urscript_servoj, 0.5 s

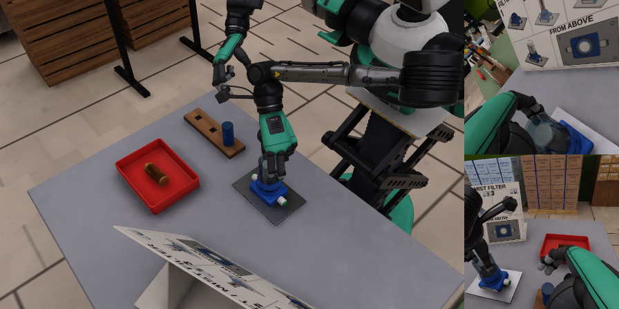R joints 89 91 -66 131 -82 47 -125, 451 -187 194, 0 64 -76, 100 0 0, 65, tips 15 7 124, 24 86 125, 6 87 125, -9 40 66, -21 39 60. L joints 128 4 -116 83 98 -100 139, 518 22 115, 0 0 -100, -35 -94 0, 48, tips 15 -15 125, 25 -78 126, 6 -77 125, -10 -42 56, -22 -42 51. Torso joints 203. Base. Camera 904 468 809, -36 -57 -74, -82 57 -5
servoj([1.5519, 1.5870, -1.1537, 2.2926, -1.4337, 0.8210, -2.1750]) # right
rq_move(83) # right
set_thumb([0.015, 0.007, 0.124]) # right
set_index([0.024, 0.086, 0.125]) # right
set_middle([0.006, 0.087, 0.125]) # right
set_ring([-0.009, 0.040, 0.066]) # right
set_little([-0.021, 0.039, 0.060]) # right
servoj([2.2371, 0.0680, -2.0253, 1.4555, 1.7098, -1.7504, 2.4254]) # left
rq_move(128) # left
set_thumb([0.015, -0.015, 0.125]) # left
set_index([0.025, -0.078, 0.126]) # left
set_middle([0.006, -0.077, 0.125]) # left
set_ring([-0.010, -0.042, 0.056]) # left
set_little([-0.022, -0.042, 0.051]) # left
set_torso([0.203])
set_base([0.000, 0.000, 0.0000])

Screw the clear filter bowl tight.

servoj([1.5517, 1.5861, -1.1538, 2.2929, -1.4359, 0.8209, -2.1734]) # right
set_thumb([0.015, 0.006, 0.124]) # right
set_ring([-0.010, 0.040, 0.065]) # right
servoj([2.2889, 0.1738, -2.0283, 1.6508, 1.5640, -1.5810, 2.1843]) # left
rq_move(167) # left
set_thumb([0.019, -0.060, 0.109]) # left
set_index([0.022, -0.053, 0.120]) # left
set_middle([0.005, -0.055, 0.117]) # left
set_ring([-0.011, -0.043, 0.055]) # left
set_base([0.000, 0.000, 0.0002])
